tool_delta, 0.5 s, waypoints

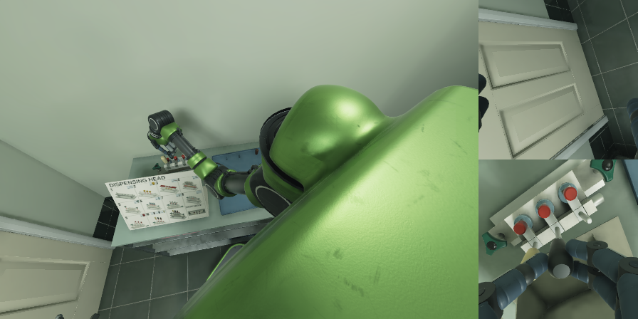R -368 667 508, 6 100 -2, 97 -6 -24, 15, tips 0 -16 145, 12 15 146, -12 16 146. L -569 809 -163, -65 71 28, 65 71 -27, 126, tips 0 75 145, 12 -74 147, -12 -74 147. Base. Head -52 55. Camera 919, 0 82 57, 100 0 0

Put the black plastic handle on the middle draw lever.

R502502507500499500485t500506498i500496498m500494498 L500500499500500500500 B500500500 E500500
